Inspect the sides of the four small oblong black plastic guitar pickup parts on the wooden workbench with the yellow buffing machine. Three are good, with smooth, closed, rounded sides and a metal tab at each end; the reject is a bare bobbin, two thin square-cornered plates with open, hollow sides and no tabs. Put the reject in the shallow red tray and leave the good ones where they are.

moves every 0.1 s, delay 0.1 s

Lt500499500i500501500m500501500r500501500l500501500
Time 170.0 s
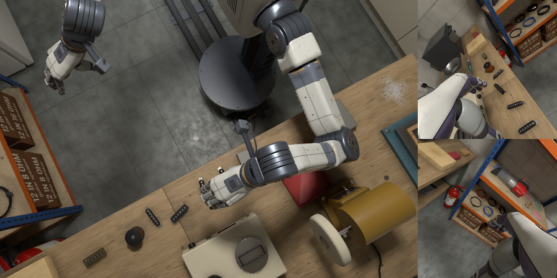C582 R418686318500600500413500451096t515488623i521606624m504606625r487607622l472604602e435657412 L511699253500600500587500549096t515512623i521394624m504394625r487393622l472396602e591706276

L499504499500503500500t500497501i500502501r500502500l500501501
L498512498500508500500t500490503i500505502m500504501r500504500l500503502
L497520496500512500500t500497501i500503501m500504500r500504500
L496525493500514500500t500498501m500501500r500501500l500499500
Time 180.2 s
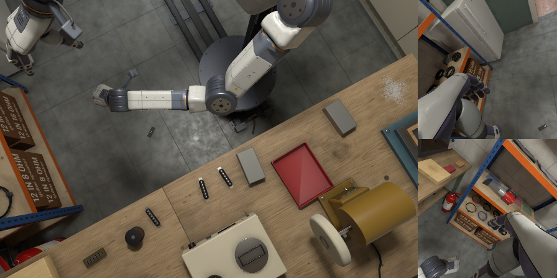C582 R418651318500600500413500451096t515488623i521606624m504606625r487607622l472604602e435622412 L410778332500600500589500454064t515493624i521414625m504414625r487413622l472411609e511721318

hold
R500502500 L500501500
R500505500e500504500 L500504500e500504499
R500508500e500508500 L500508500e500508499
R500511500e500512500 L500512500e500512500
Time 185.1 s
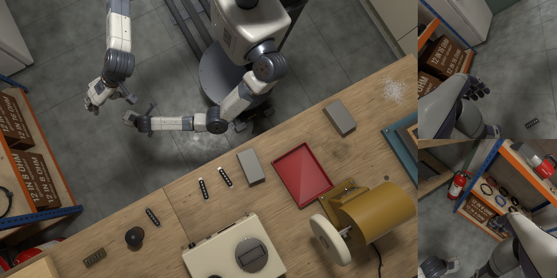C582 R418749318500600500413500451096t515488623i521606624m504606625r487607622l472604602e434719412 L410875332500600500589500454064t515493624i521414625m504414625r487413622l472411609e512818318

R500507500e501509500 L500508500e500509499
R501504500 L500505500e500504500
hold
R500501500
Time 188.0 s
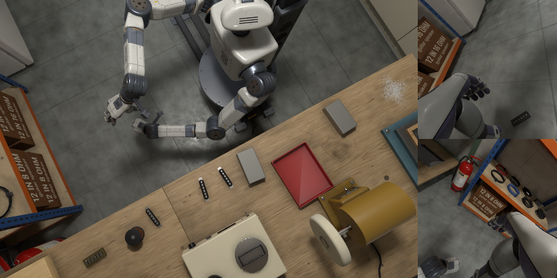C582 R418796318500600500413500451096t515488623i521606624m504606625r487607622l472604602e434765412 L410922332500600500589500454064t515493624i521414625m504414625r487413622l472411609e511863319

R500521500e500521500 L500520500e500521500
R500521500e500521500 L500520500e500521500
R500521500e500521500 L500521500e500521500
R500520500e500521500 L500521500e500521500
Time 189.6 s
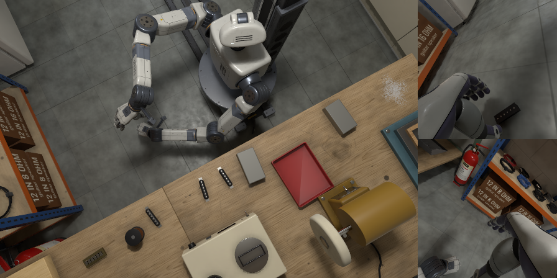C582 R418824318500600500413500451096t515488623i521606624m504606625r487607622l472604602e435794412 L410950332500600500589500454064t515493624i521414625m504414625r487413622l472411609e512893318

R500501500
hold
L500501500t500499500i500501500r500501500l500501500
L501508501m500501500l500499499
L503517502t500497500i500502500m500503500r500503500l500501500
L503528502t501495500i500502500m500501500l500502500
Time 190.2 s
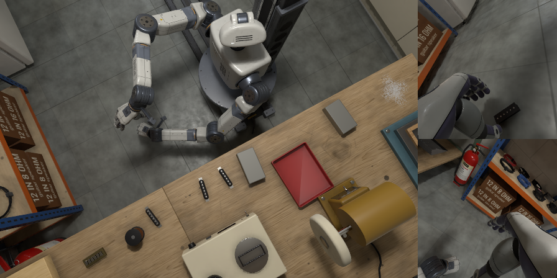C582 R418824318500600500413500451096t515488623i521606624m504606625r487607622l472604602e435794412 L411953332500600500589500454062t515492624i521415625m504415625r487414622l472412609e512893319

L502534502t500498500m500502500
L501534501
L500528500
L500519500
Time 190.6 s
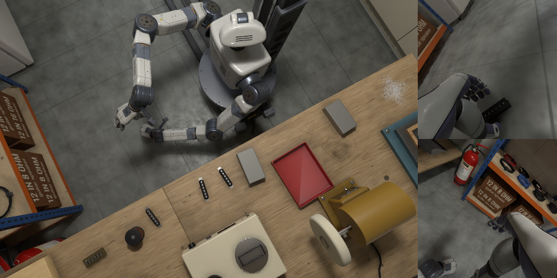C582 R418824318500600500413500451096t515488623i521606624m504606625r487607622l472604602e435794412 L411966332500600500589500454058t515489624i521417625m504417625r487416622l473414609e509894324

L500513500
L500507500
L500503500
hold
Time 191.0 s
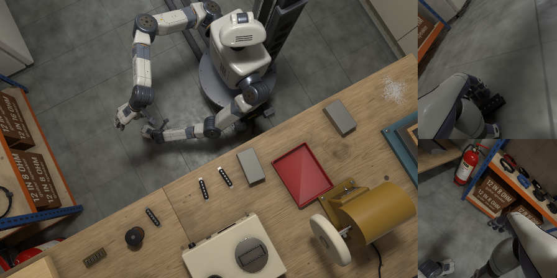C582 R418824318500600500413500451096t515488623i521606624m504606625r487607622l472604602e435794412 L411970333500600500589500454058t515489624i521417625m504417625r487416622l473414609e507893325

hold
Lt500497500i500504500m500503500r500504500l500503500
Lt500488500i500512500m500512500r500512500l500511500
Li500512500m500512500r500512500l500511500
Lt500489500i500512500m500512500r500512500l500510500
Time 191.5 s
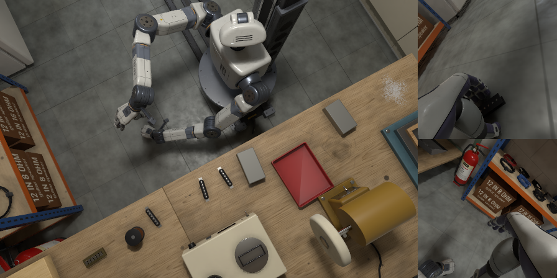C582 R418824318500600500413500451096t515488623i521606624m504606625r487607622l472604602e435794412 L411970333500600500589500454044t515483624i521424625m504424625r487424622l473421610e508893326

Lt500491500i500512500m500512500r500513500l500511500
Lt500491500i500512500m500512500r500513500l500511500
Lt500490500i500508500m500508500r500506499l500511500
Lt500493500i500506500m500506500r500505499l500506500
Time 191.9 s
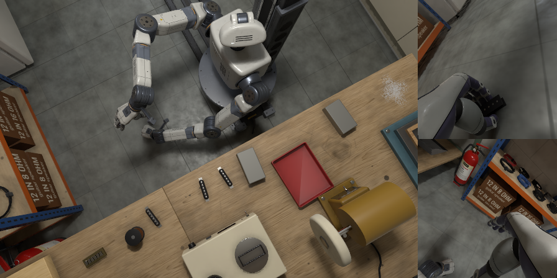C582 R418824318500600500413500451096t515488623i521606624m504606625r487607622l472604602e435794412 L411970333500600500589500454020t515473625i521438626m504438626r487439622l472435610e508893326

Lt500497499i500502499m500500499r500501499l500505500
Lt501493497i500504498m500501498
Lt501491497m500501498
Lt501489497i499506498m500504499l500503500
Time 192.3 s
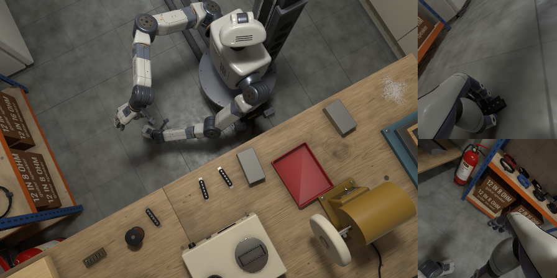C582 R418824318500600500413500451096t515488623i521606624m504606625r487607622l472604602e435794412 L411970332500600500589500454019t515472624i521439625m504438625r487440621l472441610e508893325

Lt500490498
hold
Li500507499
hold
hold
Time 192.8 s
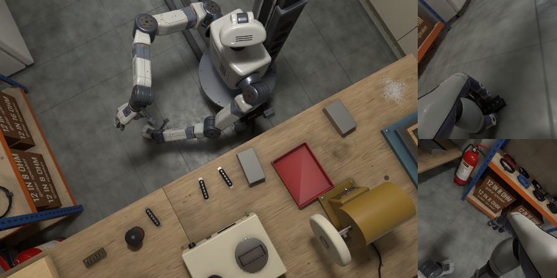C582 R418824318500600500413500451096t515488623i521606624m504606625r487607622l472604602e435794412 L411970333500600500589500454018t515472624i521439626m504439625r487440621l472444610e508893326

hold
R500499500 L500499500
R500496500e500496500 L500497500e499496500
R500492500e500492500 L500493500e499491500
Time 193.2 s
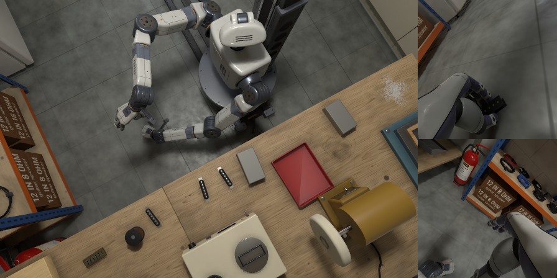C582 R418823318500600500413500451096t515488623i521606624m504606625r487607622l472604602e435794412 L411970333500600500589500454018t515472625i521439626m504439625r487439621l472444610e508893325

R500488500e500488500 L500488500e499487500
R500486500e500486500 L500485500e500486500
R500483500e500483500 L500483500e500483500
R500480500e500480500 L500480500e500480500
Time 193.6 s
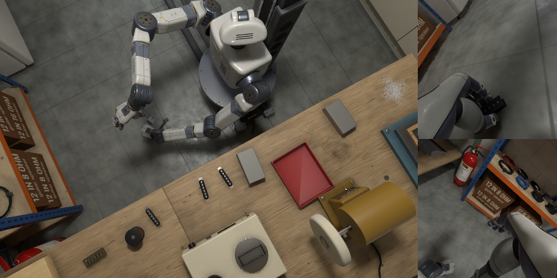C582 R418818318500600500413500451096t515488623i521606624m504606625r487607622l472604602e435788412 L411964333500600500589500454018t515472625i521439626m504439625r487439621l472444610e508887325

R500476500e501477500 L500476499e501478499
R501474500e501476499 L500473500e502479498
R501474500e501477499 L500474500e502479498
R500476500e501477499 L500476500e501479499
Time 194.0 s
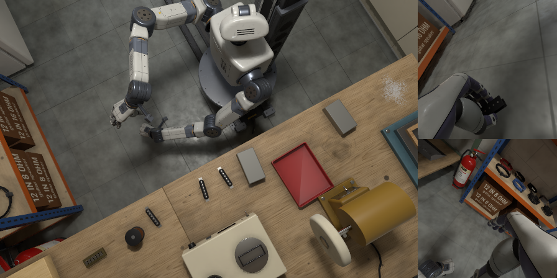C582 R418808318500600500413500451096t515488623i521606624m504606625r487607622l472604602e435778412 L411954333500600500589500454018t515472625i521439626m504439625r487439621l472444610e508878325

R499478500e500478500 L501479500e500478500
R500478500e500478500 L500478500e500478500
R500480500e500479500 L500479500e499478500
R500480500e500479500 L500479500e499479500
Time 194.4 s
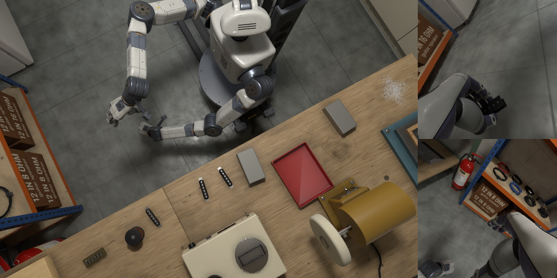C582 R418798318500600500413500451096t515488623i521606624m504606625r487607622l472604602e435769412 L411944333500600500589500454018t515472625i521439626m504439625r487439621l472444610e508869325

R500479500e500479500 L500479500e500479500
R500479500e500479500 L500479500t499490497e500479500
R500480500e500480500 L500480500e499479501
R500479500e500479500 L500479500e500479500
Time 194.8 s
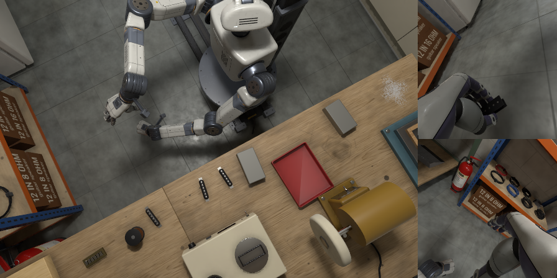C582 R418790318500600500413500451096t515488623i521606624m504606625r487607622l472604602e435760412 L411936333500600500589500454018t515472624i521439626m504439625r487439621l472444610e508860325

R500478500e500479500 L500479500e500479500
R500479500e500479500 L500479500e500479500
R500480500e500479500 L500480500e499479500
R500480500e500479500 L500480500e500479500
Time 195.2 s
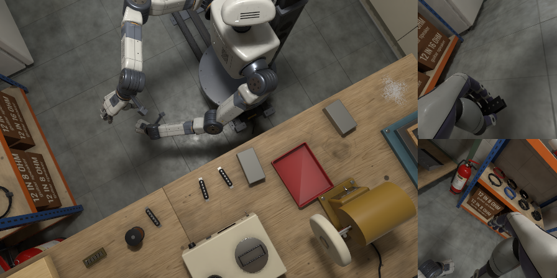C582 R418780318500600500413500451096t515488623i521606624m504606625r487607622l472604602e435751412 L411926333500600500589500454018t515472624i521439626m504439625r487439621l472444610e508851325

R500480500e500480500 L500480500e500479500
R500480500e500480500 L500479500e500479500
R500478500e500479500 L500478500e500479500
R500478500e500478500 L500478500e500478500
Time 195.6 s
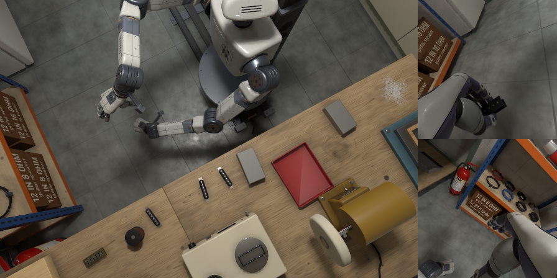C582 R418772318500600500413500451096t515488623i521606624m504606625r487607622l472604602e435742412 L411918333500600500589500454018t515472624i521439626m504439625r487439621l472444610e508842325

R500477500e500478500 L500478500e500479500
R500479500e500479500 L500479500e500479500
R500479500e500479500 L500479500e500479500
R500479500e500479500 L500479500e500479500
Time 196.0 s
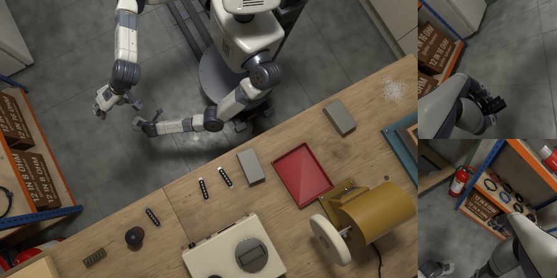C582 R418762318500600500413500451096t515488623i521606624m504606625r487607622l472604602e435733412 L411908333500600500589500454018t515472624i521439626m504439625r487439621l472444610e508833325

R500479500e500479500 L500479500e500479500
R500479500e500479500 L500478500e500479500
R500480500e499479500 L500480500e500479500
R500480500e500479500 L500480500e500479500
